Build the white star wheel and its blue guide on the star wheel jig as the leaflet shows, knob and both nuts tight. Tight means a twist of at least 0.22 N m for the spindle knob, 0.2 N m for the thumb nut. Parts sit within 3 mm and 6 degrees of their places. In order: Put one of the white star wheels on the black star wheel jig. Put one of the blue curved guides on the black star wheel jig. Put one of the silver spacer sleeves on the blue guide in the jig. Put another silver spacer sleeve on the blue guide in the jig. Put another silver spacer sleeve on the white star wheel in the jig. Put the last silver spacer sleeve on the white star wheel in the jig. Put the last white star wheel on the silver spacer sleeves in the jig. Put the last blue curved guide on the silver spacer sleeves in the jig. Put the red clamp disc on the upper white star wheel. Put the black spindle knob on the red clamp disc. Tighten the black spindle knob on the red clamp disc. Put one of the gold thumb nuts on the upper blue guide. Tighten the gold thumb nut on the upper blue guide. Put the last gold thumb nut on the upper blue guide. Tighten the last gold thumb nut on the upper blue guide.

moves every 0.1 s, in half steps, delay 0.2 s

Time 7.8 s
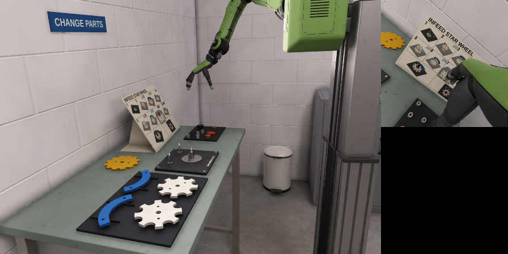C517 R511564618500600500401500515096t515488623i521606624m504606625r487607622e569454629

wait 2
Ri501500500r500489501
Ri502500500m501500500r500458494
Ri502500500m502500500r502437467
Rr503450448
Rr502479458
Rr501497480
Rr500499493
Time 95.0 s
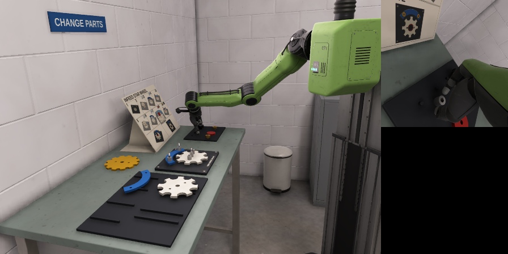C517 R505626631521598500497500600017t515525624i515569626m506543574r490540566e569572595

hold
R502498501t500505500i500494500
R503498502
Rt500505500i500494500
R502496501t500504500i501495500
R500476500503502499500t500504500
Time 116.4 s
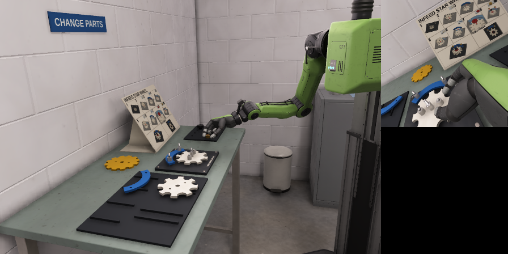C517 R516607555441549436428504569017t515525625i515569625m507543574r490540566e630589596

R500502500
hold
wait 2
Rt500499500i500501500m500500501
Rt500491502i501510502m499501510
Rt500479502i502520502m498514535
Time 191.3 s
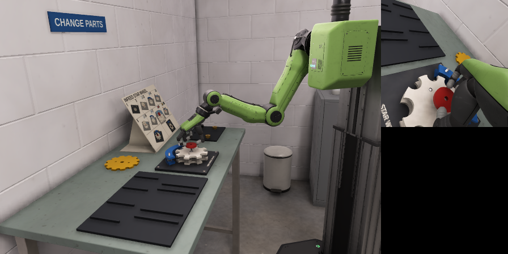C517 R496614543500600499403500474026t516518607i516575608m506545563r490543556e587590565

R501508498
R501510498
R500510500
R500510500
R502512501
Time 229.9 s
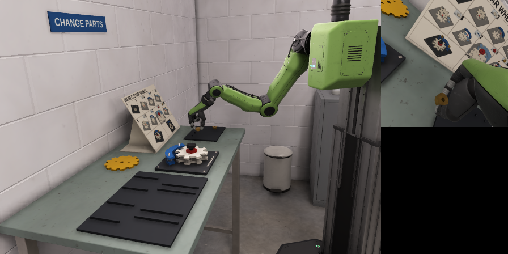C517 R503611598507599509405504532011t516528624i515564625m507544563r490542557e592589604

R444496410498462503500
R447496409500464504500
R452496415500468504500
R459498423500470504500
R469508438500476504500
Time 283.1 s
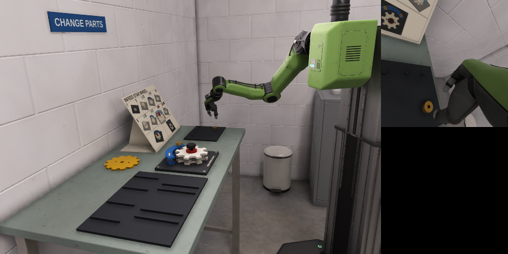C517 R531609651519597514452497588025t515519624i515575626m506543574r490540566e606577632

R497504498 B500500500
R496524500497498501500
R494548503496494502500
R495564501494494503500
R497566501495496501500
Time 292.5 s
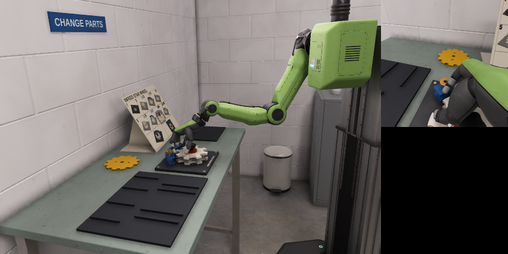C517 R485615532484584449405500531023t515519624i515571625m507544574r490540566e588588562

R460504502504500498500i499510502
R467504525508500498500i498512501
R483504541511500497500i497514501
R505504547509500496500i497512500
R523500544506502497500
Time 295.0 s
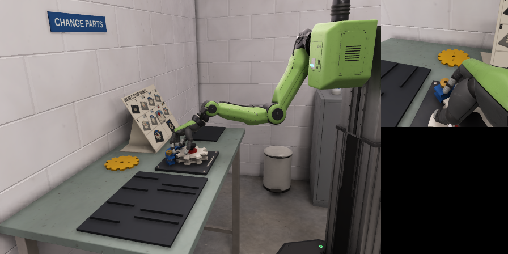C517 R484615532483584449405500531022t515519624i515568624m507544574r490540566e587588561

R468504523506500497500i499510501
R482502538509500496500i498512501
R506504545509500496500i498512501
R525504545506502497500
R538502527i498499500
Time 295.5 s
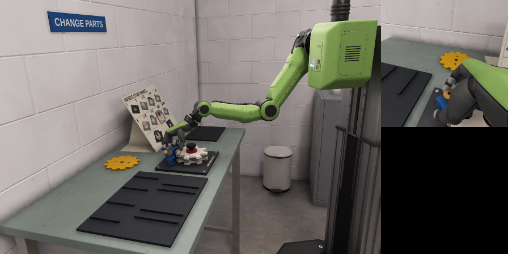C517 R477615532485586452405500530026t515519624i516578626m507544574r490540566e580583562

R536500502499500502500i499496500
R522500490497500501500i500495500
hold
Ri501497500
Ri500498500
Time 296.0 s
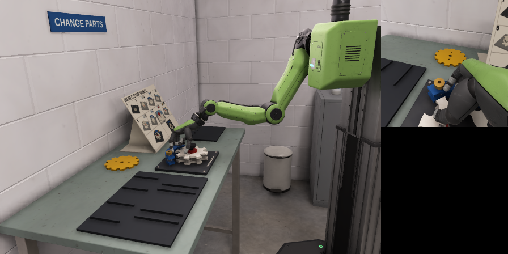C517 R484616536485587452405500531025t515520624i515576625m507544574r490540566e587588563

R501500498
R504500481496500502500
R503500467492500502500
R492498463492500502500
R474498464494500503500i501502500
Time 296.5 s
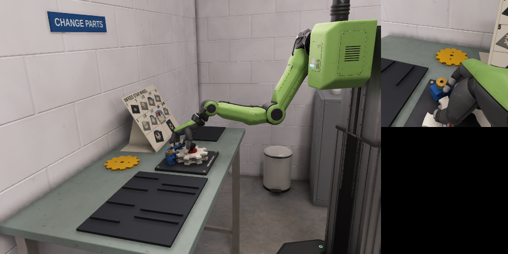C517 R485616534484585450405500531024t515519624i514573625m507544574r490540566e588588562

R462500478499500502500
R459504499503500499500i500509501
R468506523508500498500i499511501
R483506541509500496500i498512501
R506504545509500496500i498510501
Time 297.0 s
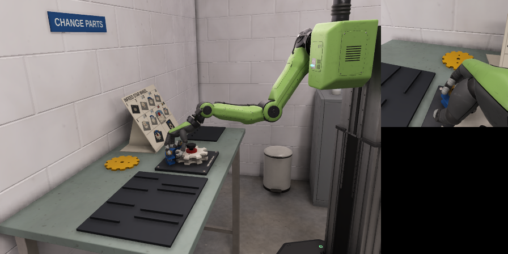C517 R478615529483584449405500531021t515519624i517568624m507544574r490540566e582584560

R524502542506502497500i498503500
R537500519i499498500
R536500498497500501500i499496500
R521502491i500495500
R507502495i501495500
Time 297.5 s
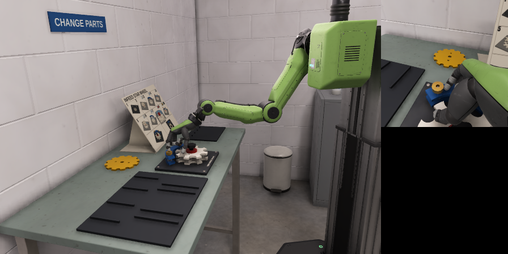C517 R482616537485587453405500531028t515519624i514580626m507544574r490540566e584586564

hold
hold
R503498483496500502500
R501496466492500502500
R491498460492500502500
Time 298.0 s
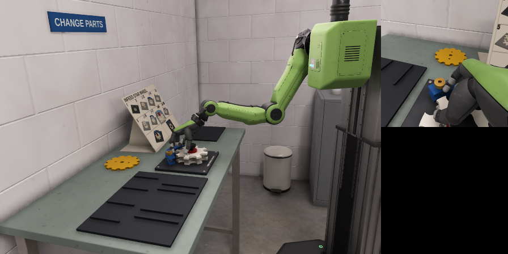C517 R484616535484586451405500531025t515519624i515574625m507544574r490540566e587588563

R474498462494500503500
R462500478499500502500i500506500
R461502500503500499500i500509501
R470502524506500497500i499510501
R485502542509500496500i499511501
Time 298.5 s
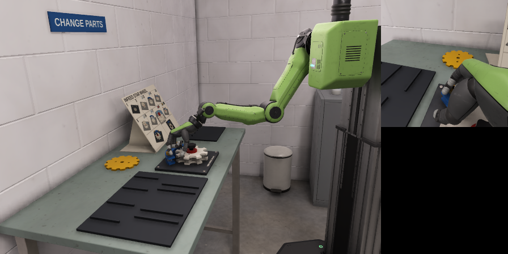C517 R480615528483584448405500530021t515519624i516567624m507544574r490540566e584585560

R506502545509500496500i498508500
R524500542506502497500
R536500521i498498500
R537500496497500501500i499497500
R527502474494500503500i500495500
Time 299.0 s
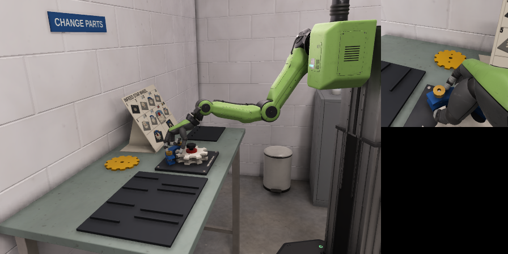C517 R480616537485587453405500531027t515519624i515580625m507544574r490540566e582585564

R510502462491500504500
R492500458492500502500i502495500
R475500460495498501500i502498500
R462500473
R461504496503500499500i500506501
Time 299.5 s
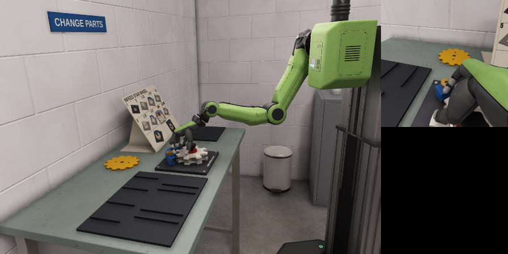C517 R484616531483584448405500531022t515519624i515569625m507544574r490540566e587588561

R468504523506500497500i499508501
R483504541509500496500i499510501
R505504547509500496500i498510501
R523504548506502497500i498504500
R536502526i498497500
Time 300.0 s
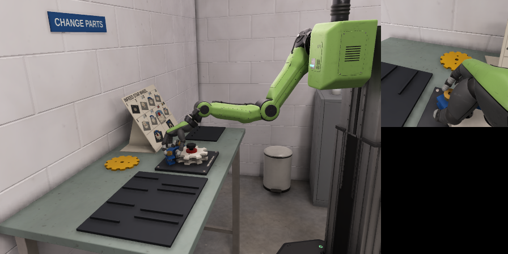C517 R477616532485586452405500530026t515519624i517578626m507544574r490540566e580583561

R537498500497500501500i499495500
R525498473494500503500i500496500
R509500461491500504500i500497499
R490504457492500502500i501497500
R476502458493500500500i501499500
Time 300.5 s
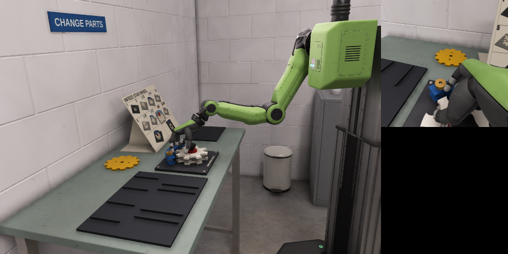C517 R485616535484586451405500531026t515519624i514576625m507544574r490540566e587588563

R477500468i501504501
R485502482499498502500i501509501
R494504499i500508501
R498502503500500500500i500508501
Ri499508501
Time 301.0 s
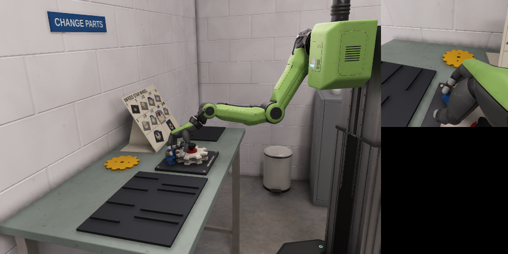C517 R481616528483583447405499530023t515519624i516570625m507544574r490540566e585586560

R494500503i498508501
R487500506i498508500
R486502508501500498500i498506500
R488502509
R487502511503500499500
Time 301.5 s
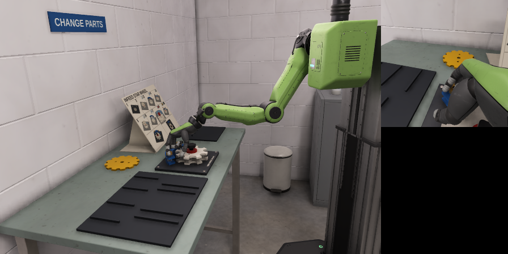C517 R480616528483583448405500531024t515519624i516574626m507544574r490540566e584585560

R486504513503500499500i497507500
R487504515
R489504519503502499500i497511500
R490504522504502498500i496513500
R491502523i496514501
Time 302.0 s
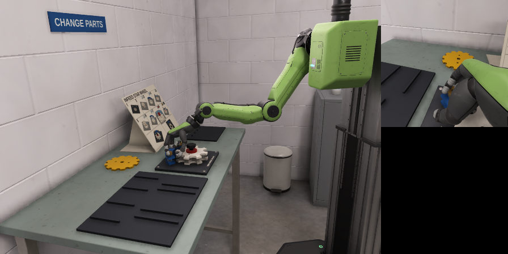C517 R478616529483585449405499530022t515519624i516569625m507544574r490540566e581584560

R499502502497500501500i495516501
Ri495517501
Ri496516500
hold
hold
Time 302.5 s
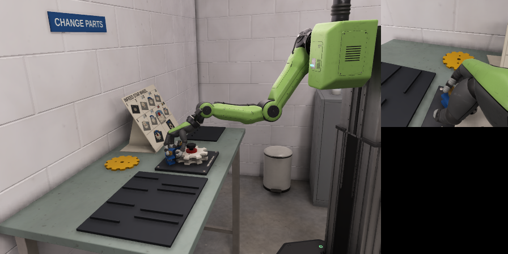C517 R479615529483584449404499530024t515519624i515573626m507544574r490540566e582584560

R495504509
R493504508505496499500
R491504504514488496500i497514499
R487504502522480494500i498514499
R486504504525476493500
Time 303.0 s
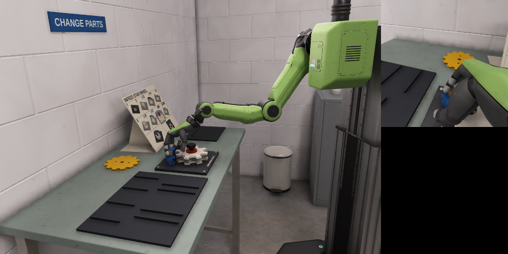C517 R479616528485586451404499527024t515519624i514574625m507544574r490540566e582584560

R492500502524474495500i501497500
R497496501525472496500i502489501
R498494499524472498500i502489501
R496496500523472500500
R497500501522472501500i501497500
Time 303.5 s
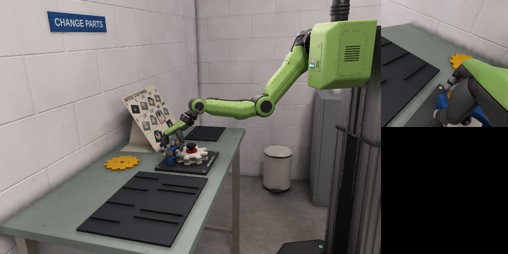C517 R477616530498595469400499504027t515519624i514579625m507544574r490540566e574578560

R495498501522470501500
R497498501521470503500
R496496502522470506500
R496500502522470506500
R495500501521470508500
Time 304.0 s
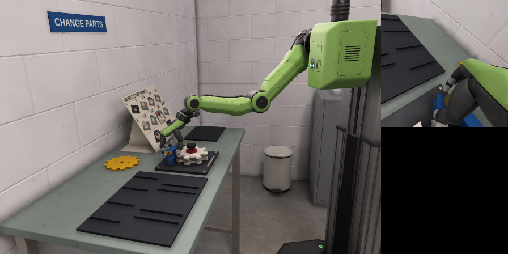C517 R476616531502599489402499478025t515519624i515575626m507544574r490540566e570573559

R496500502519472507500
R496502502519472507500
R496500502520470509500
R497500501520470514500
R499502502519472516500
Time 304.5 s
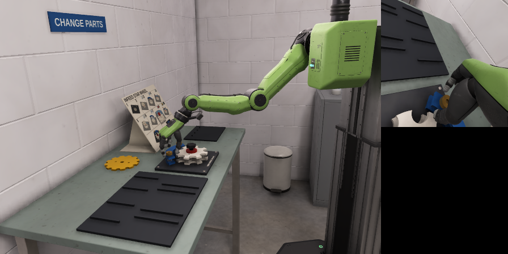C517 R475616532496600508412500453025t515519624i515575626m507544574r490540566e568571558

R501502503519472516500
R502502504519472516500
R501500503519474516500
R499500502515480511500
R499500502509490505500
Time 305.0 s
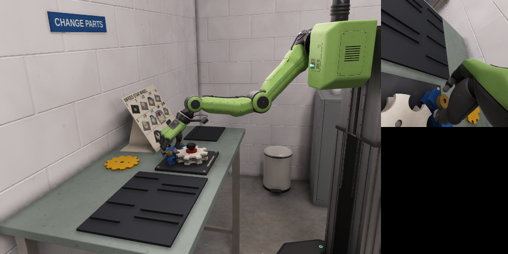C517 R474616533479595522427499431025t515519624i515575626m507544574r490540566e570573558

hold
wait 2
Rt500504500i500495500
R499500497
R498498499495506497500t500504500i500495500
R496498500488518489500t500504500i500494500
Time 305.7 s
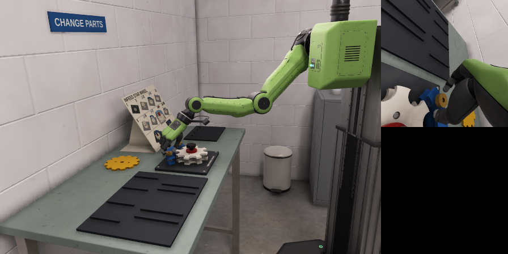C517 R473616534474593525432501427024t515520624i515574626m507544574r490540566e571574557

R496498502484526484500t500504500i500494500
R496500502481528484500t500504500i500494500
R496500502482528487500t500504500i500494500
R496498502482528487500t500499500i500498500
R496498502482528487500t501513496i502486495m500500499r500501499
